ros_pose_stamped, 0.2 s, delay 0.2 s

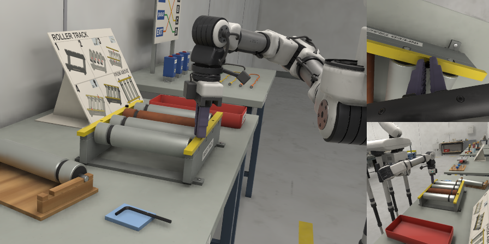R 545 -30 100, 1 -1 -100, -50 86 -1, 8. Base. Camera 353 880 377, 24 -93 -27, -96 -27 9
pose: {position: {x: 0.5452, y: -0.0300, z: 0.1004}, orientation: {x: -0.260, y: 0.966, z: -0.005, w: 0.002}}
gripper: {position: 0.0084}
base: {forward: 0.0000, left: 0.0000, turn_left: 0.000}

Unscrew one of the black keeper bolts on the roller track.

pose: {position: {x: 0.5450, y: -0.0287, z: 0.1004}, orientation: {x: -0.662, y: 0.749, z: -0.001, w: -0.001}}
gripper: {position: 0.0003}
base: {forward: 0.0001, left: 0.0001, turn_left: 0.000}
